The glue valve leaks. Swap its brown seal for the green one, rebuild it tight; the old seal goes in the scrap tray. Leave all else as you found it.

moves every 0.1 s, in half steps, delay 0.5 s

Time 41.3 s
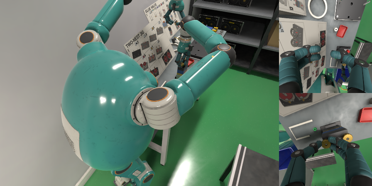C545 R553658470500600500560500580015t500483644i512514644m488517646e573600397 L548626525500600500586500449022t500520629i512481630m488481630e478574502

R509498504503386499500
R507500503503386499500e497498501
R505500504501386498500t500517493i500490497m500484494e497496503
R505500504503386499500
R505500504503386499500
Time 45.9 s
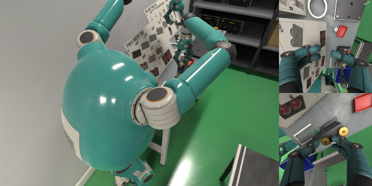C545 R554655470500600499590500543032t500475645i512523646m488524646e573597397 L549626525500600500586500449022t500520629i512481630m488481630e478574502

R501512503500602500500e497492501
R502506501500562500500
R500502500500522500500
R500502500
hold
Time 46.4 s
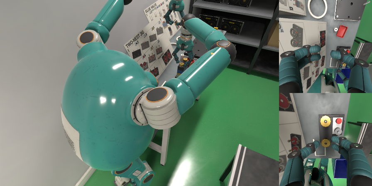C545 R554657470500600499583500445032t500475645i512523646m488524646e573596397 L549626526500600500586500449022t500520629i512481630m488481630e478574502

Rt500503500i500497500m500497500
R500500500500498500500t500504500i500496500m500496500
Ri500496500
R500500500500496500500t500504500i500496500m500496500
R500500500500494500500t500504500i500496500m500496500
R498500499500484500500
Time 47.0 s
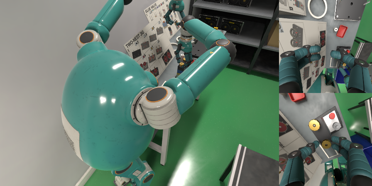C545 R554658470500600500556500417032t500475645i512523646m488524646e572595397 L549626526499600500586500449022t500520629i512481630m488481630e479574502

R498500499500470500500m500499500
R498500499500436500500t500510496i500493497m500493497
R500500500500404500500t500516492i500489495m500488495
R501500498503390499500t500512495i500492497m500491497e503504499
R502498496503386499500t500513494i500491497m500491497
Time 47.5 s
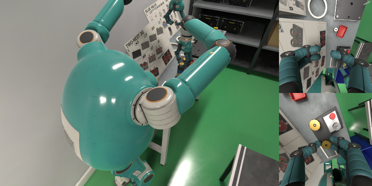C545 R554658470500600500560500420021t500481645i512518646m488520646e572595397 L549626525500600500586500449022t500520629i512481630m488481630e478574502

R503498497503386499500t500516493i500489496m500488496
R503498497502386501500t500519491i500487495m500486495
R505498498501386498500t500522489i500486494m500485494e503500499
R505498498501386498500
R507498499503386499500i500485494m500485494
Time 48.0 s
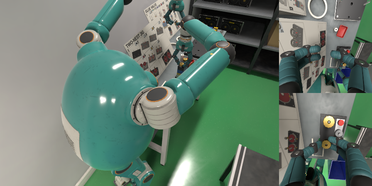C545 R553658470500600500599500484017t500483644i512515645m488518645e573597397 L548626526500600500586500449022t500520629i512481630m488481630e478574502

R507498499502386501500t500522490
R509498499503386499500e501500498
R509498499503386499500e501498498
R508498501501386498500
R508500501501386498500t500520491m500485495
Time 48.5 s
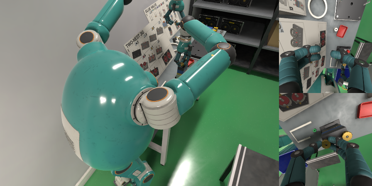C545 R553658470500600500560500580015t500483644i512514645m488517645e574599397 L548626526500600500586500449022t500520629i512481630m488481630e478574502

R507500503503386499500i500486495e502502501
R507500503503388499500e500498500
R507500505503386499500e499500502
R507500505503386499500t500518492m500485494
R504500506503386499500t500517493i500486495m500486495
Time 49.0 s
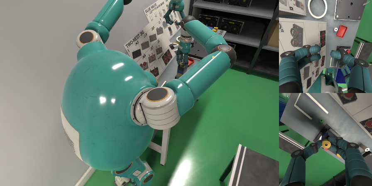C545 R554658469500600500468500595015t500484644i512515645m488517645e574600396 L548626525500600500586500449022t500520629i512481630m488481630e478574502

R502500505503386499500t500516493i500487495
R502500505501386498500t500515493e497500503
R500500504501386498500t500515494i500488495m500487495
R500500504503386499500t500514494
R500500504502386501500i500489496e497500501
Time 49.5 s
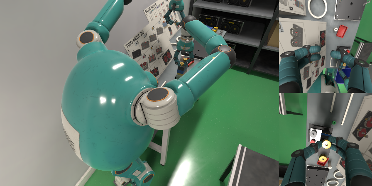C545 R554658469500600500400500506015t500484644i512515646m488518646e574601396 L548626525499600500586500449022t500520629i512481630m488481630e478574502

R498500504503386499500t500513495m500488496
R498500504503392499500
R499500502502432501500
hold
Rt500511496i500492497m500490497
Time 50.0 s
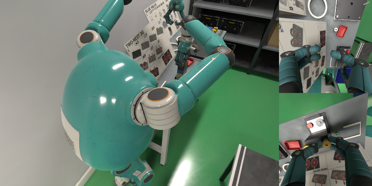C545 R554658470500600500439500421016t500484644i512515646m488518646e573602397 L548626525500600500586500449022t500520629i512481630m488481630e478574502

Rt500508497i500494498m500492497
Rt500506497i500495498m500494498
R500500500500498500500t500502499i500498499m500498499
R502498501500504500500t500499500i500501500m500501500
R502494501500544500500t500498500i500502500m500502500
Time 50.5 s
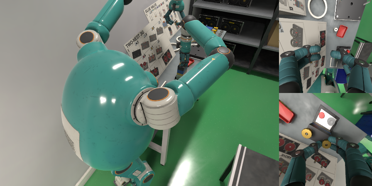C545 R554658470500600500507500400016t500484644i512515646m488518646e573603397 L549626525500600500586500449022t500520629i512481630m488481630e478574502

R502488501498586499500t500497500i500503500m500503500e500486500
R502486501498604499500t500496500i500504500m500503500e498482499
R500486500498608499500m500503500e498488499
R501490498499608502500i500503500e501492498
R501500498499610502500t500498500i500503500m500501500e503496497
R501502498497610501500t500498500
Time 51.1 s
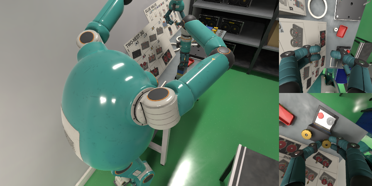C545 R554657470500600500494500400020t500482645i512517646m488520646e573603397 L549626526500600500586500449022t500520629i512481630m488481630e478574502

R501500498497608501500
R501498498498608499500t500498501i500501501
R499500497498610499500e501492498
R499502497499608502500
R499500497499608502500
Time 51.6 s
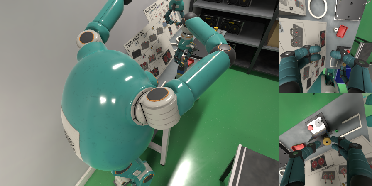C545 R555654470500600500412500452028t500478645i512522646m488524647e573600397 L549626525500600500586500449022t500520629i512481630m488481630e478574502

R498500499497610501500e498492499
R498500499498608499500
R498500499498608499500
R498500499499608502500
R497500501499610502500e498492499
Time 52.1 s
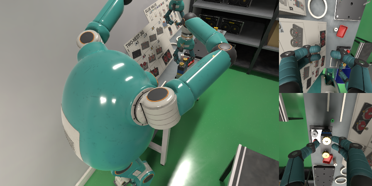C545 R555655470500600500414500551032t500475646i512524647m488524647e574599396 L548626526500600500586500449022t500520629i512481630m488481630e478574502

R499500502498610499500
R499498502498608499500
R498502499499608502500
R499500502499610502500e500490500
R499500502498610499500
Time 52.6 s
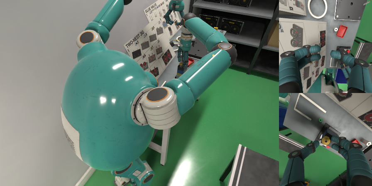C545 R554655469500600500499500600032t500475646i512523647m488524647e574598396 L548626526500600500586500449022t500520629i512481630m488481630e478574502

R499498502498608499500
R499500502499608502500
R499506502499608502500e497492501
R502512501498610499500
R501512503498610499500
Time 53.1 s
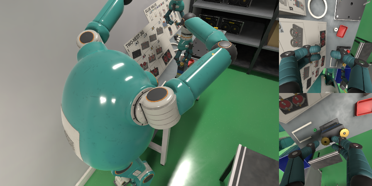C545 R554655470500600500585500552032t500475646i512523647m488524647e573596397 L549626526499600500586500449022t500520629i512481630m488481630e478574502

R499512502499602502500
R500508500500562500500
R502504501500522500500
R500500500
hold
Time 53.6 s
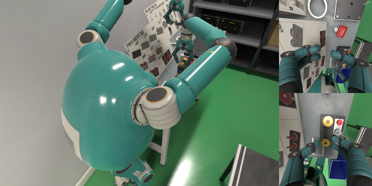C545 R554656470500600500583500444032t500475646i512523647m488524647e572594397 L549626525500600500586500449022t500520629i512481630m488481630e478574502

Rt500505500i500495500m500496500
R500500500500498500500t500506500i500494500m500495500
R500500500500496500500
R500500500500496500500t500505500i500495500m500495500
R500500500500494500500t500503499i500497499m500498500
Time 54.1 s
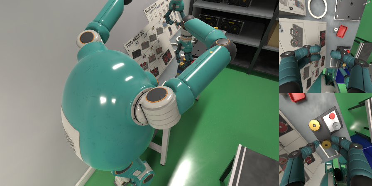C545 R554658470500600500556500417032t500475646i512523647m488524647e572594397 L549626525500600500586500449022t500520629i512481630m488481630e478574502

R500500500500486500500t500509497i500493498m500493498e497494501
R500500500500470500500t500514494i500489496m500490496
R500500500501436498500t500512495i500491497m500491497
R499500497501404498500m500491497
R501500498502388501500i500494498e503506497
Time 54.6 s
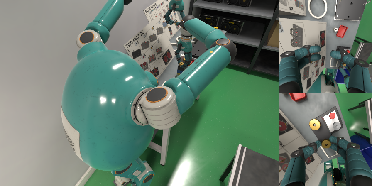C545 R554657470500600500558500418021t500481646i512518647m488520647e572594397 L549626526500600500586500449022t500520629i512481630m488481630e478574502

R502500496502386501500t500511496
R502498496503386499500i500493498
R503500497501386498500
R503500497501386498500e503504499
R506500496501386498500t500511496i500494498m500493498
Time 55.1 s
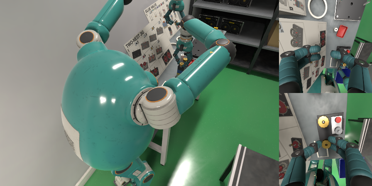C545 R554658470500600500589500454016t500483645i512515646m488518646e572595397 L548626526500600500586500449022t500520629i512481630m488481630e478574502

R508500497502386501500
R507500499502386501500t500510496i500495498m500494498e503504497
R509500499501386498500t500509497
R509500499501386498500
R508500501503388499500i500495498
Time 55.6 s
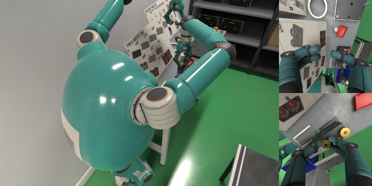C545 R553658470500600500583500556016t500483645i512514646m488517646e573597397 L548626526500600500586500449022t500520629i512481630m488481630e478574502

R508500501503388499500e501502498
R508500501503386499500e500498500
R507500503503386499500e500502500
R507500505503386499500e499506502
R507500505503386499500e498504504
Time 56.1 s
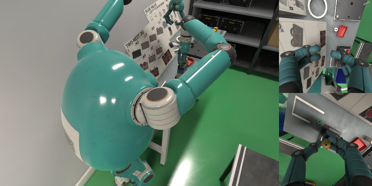C545 R553657469500600499488501599017t500482645i512515646m488517646e574599397 L548626525500600500586500449022t500520629i512481630m488481630e478574502

R504500506503386499500e498504504
R502500505503388499500
R502500505503388499500
R500500506503386499500e497500503
R500500504503386499500t500507498i500493498
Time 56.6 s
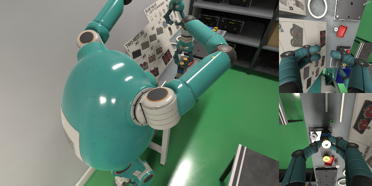C545 R554657469500600500407500537016t500483645i512516646m488518646e574600396 L548626525500600500586500449022t500520629i512481630m488481630e478574502

R498500504503386499500
R497500503501384498500
R497500501500394500500t500506497i500494498e497498503
R500496500500434500500i500495499m500493498
R500490500t500506498i500496499m500494499
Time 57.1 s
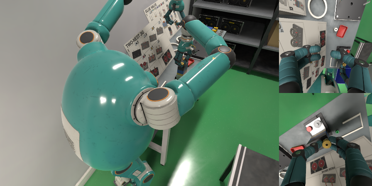C545 R555657470500600500423500436016t500484645i512516646m488519646e574601397 L549626525500600500586500449022t500520629i512481630m488481630e478574502

R500492500500496500500t500505498m500494498
hold
hold
Ri500497499m500495499
R500496500500502500500
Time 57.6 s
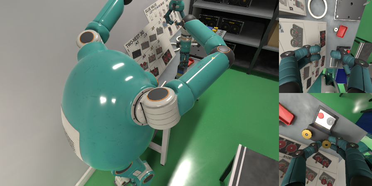C545 R554657470500600500506500400017t500483645i512515646m488519646e573601397 L549626526500600500586500449022t500520629i512481630m488481630e478574502

R499480497500512500500
R498466488500526500500
R496472459500554500500
R493486425500582500500
R490496407499596502500e550490428
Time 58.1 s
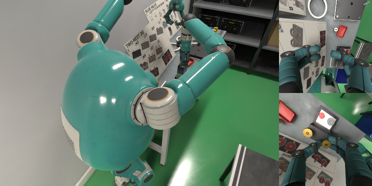C545 R554656470500600500507500400017t500483645i512515647m488518647e573601397 L549626526500600500586500449022t500520629i512481630m488481630e478574502

R487500401497602501500t500506498i500495498m500493497e547486424
R489516408497606501500t500507498e537494433
R491536424497608501500e530508443
R493558449497608501500m500493498e517522464
R496586474497608503500t500508497e511540485
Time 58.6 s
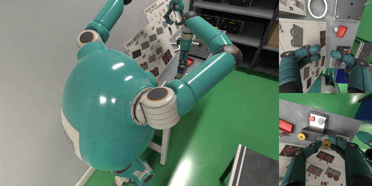C545 R553651462500600500468500405017t500483645i512516647m488519647e579598390 L548626526500600500586500449022t500520629i512481630m488481630e478574502

R499598491497604503500
R501602498497596501500
R500590500500566500500
R498576499500528500500
R500556500
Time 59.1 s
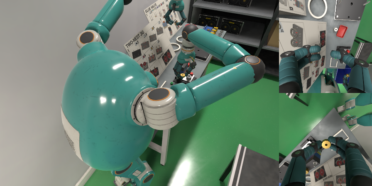C545 R551658440501600501403501475017t500483645i512515646m488518646e588599374 L548626525500600500586500449022t500520629i512481630m488481630e478574502

R500538500t500507498i500496499
R500518500t500506498i500497499m500494498
R500506500t500505498
R501506498500500500500t500506498i500496499m500495499
Rt500507497i500495498m500494498
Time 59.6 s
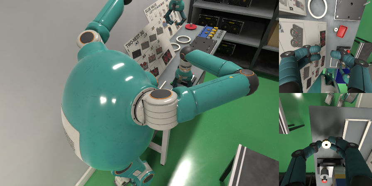C545 R551683439500600499410500543017t500483645i512515646m488518646e588613374 L549626526500600500586500449022t500520629i512481630m488481630e478574502

Rt500508497i500494498
Rt500504499i500497499m500497499
R500506500500498500500t500499500i500501500m500501500
Rt500498500i500502500m500502500
R500504500500500500500t500496500i500504500m500503500
R501486498500502500500t500495500i500505500m500504500
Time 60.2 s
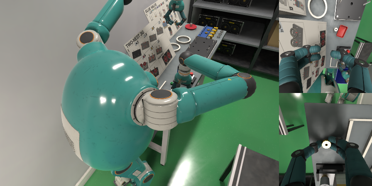C545 R551687439500600500410500543016t500483645i512515646m488518646e588616374 L548626525499600500586500449022t500520629i512481630m488481630e478574502

R501462498t500493501i500508501m500506501
R500426500500520500500e503452497
R499402502499546502500m500502501e502440496
R501392503499570502500e499438497
R501394503497588501500m500499500e498440499
R503408514497598501500e492446509
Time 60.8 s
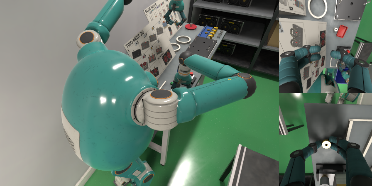C545 R551687439500600500410500543022t500480645i512518646m488521646e588615374 L549626526499600500586500449022t500520629i512481630m488481630e478575502

R508426534497602501500e484454522
R514452560498602499500
R520476582500600500500
R522492596500602500500
R524498602500600500500
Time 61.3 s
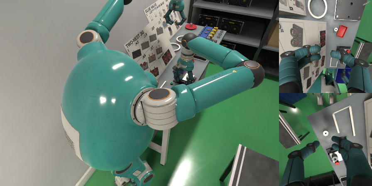C545 R551659440500600500449500586032t500475645i512524647m488524647e588597374 L549626525499600500586501449022t500520629i512481630m488481630e479574502

R524502603500598500500
R525502600500594500500e432500580
R521506583501582498500e434502570
R514514558501566498500e448510550
R508516532501544498500
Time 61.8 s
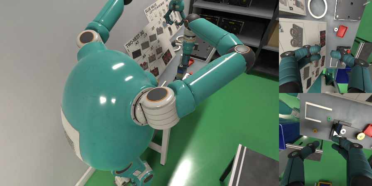C545 R555650460500600499543501591032t500475645i512524647m488524647e578593390 L549626526499600500586501449022t500520629i512481630m488481630e478574502

R505508513
hold
hold
hold
R500514500500526500500
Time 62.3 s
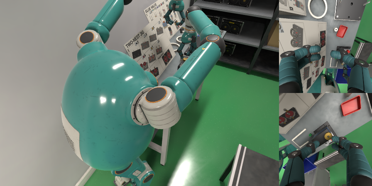C545 R560651480499600499591501540032t500475645i512524647m488524647e564595405 L548626526500600500586500449022t500520629i512481630m488481630e478574502

R498526499500546500500
R498530499500534500500
R500528500
R500518500500502500500
hold
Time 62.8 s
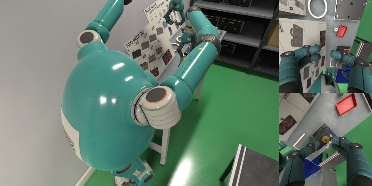C545 R561652482500600500594500533032t500475645i512524647m488524647e562595406 L548626526500600500586500449022t500520629i512481630m488481630e478574502

hold
Rt500504500i500495500m500495500
R500502500500498500500m500494500
R500502500500496500500t500504500i500495500
R500500500500494500500t500504500i500494500m500494500
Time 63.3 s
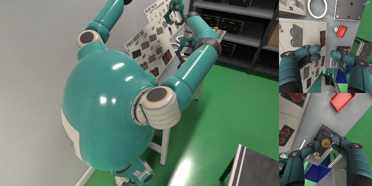C545 R560658482500600500599500510032t500475645i512524647m488524647e563599406 L549626526500600500586500449022t500520629i512481630m488481630e478574502

R500500500500484500500t500504500i500495500
R500500500500470500500t500504501
R501500498500436500500t500505498i500496498m500495498
R501500498502404501500t500515493i500488495m500488495e501498498
R501500498502390501500t500522489i500482492m500483493
R501498498503386499500t500518491i500484493m500486494
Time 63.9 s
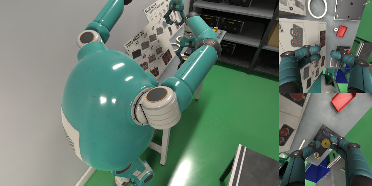C545 R560658482500600500599500513022t500480645i512519647m488518647e563599406 L549626526500600500586500449022t500520629i512481630m488481630e478574502

R501498498503386499500t500518492i500484494m500485494
R501498498501386498500t500518492i500483494e500498500
R503498499500386500500t500519491i500482493m500484493
R503498499500386500500
R503498499503386499500
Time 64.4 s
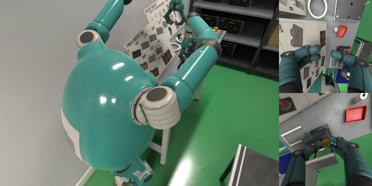C545 R561658481500600500569500572016t500483645i512516646m488515646e563599406 L549626526500600500586500449022t500520629i512481630m488481630e478574502

R503498499503384499500e500498500
R503498499501386498500
R502498501501386498500
R502498501500386500500
R502498501500386500500e499498502
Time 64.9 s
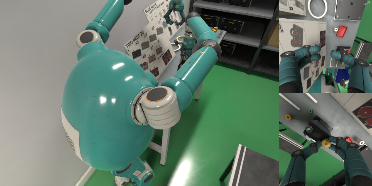C545 R561658481500600500459500591015t500483644i512516646m488515646e564601406 L548626526500600500586500449022t500520629i512481630m488481630e478574502

R500498500503386499500
R500498500503386499500
R500498500503386499500
R500498500503386499500e496496500
R500498500501386498500
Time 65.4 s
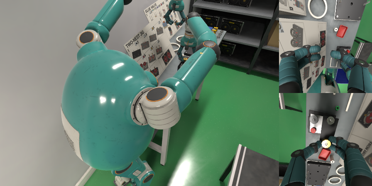C545 R561658482500600500402500518015t500483644i512516646m488515646e563602406 L548626526500600500586500449022t500520629i512481630m488481630e478574502

R500498500501394498500
R503498499502434501500
R503498499
hold
R503498499501500498500
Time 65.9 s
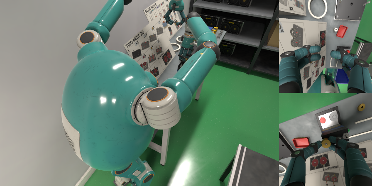C545 R561658482499600500438500422015t500483644i512516646m488515646e563602407 L548626526500600500586500449022t500520629i512481630m488481630e478574502

hold
hold
R503498499500500500500t500515494i500487495m500488496
R503498499500506500500t500505499i500495499m500496499
R503492499500544500500t500499500i500501500m500501500
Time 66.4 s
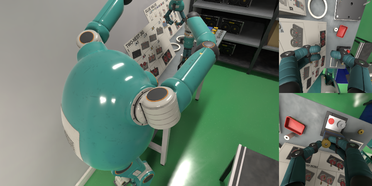C545 R561658482499600500484500401015t500483644i512516646m488515646e562602407 L548626526500600500586500449022t500520629i512481630m488481630e478574502

R504488500500588500500t500498500i500502500m500502500e503488499
R504484500498608499500t500497499i500504499m500503499e500484500
R503484499497610501500t500497499i500505499m500503499e500488500
R501490498499608502500t500496500i500507500m500505499e501494498
R501496498499608502500i500505500m500505500e501496498
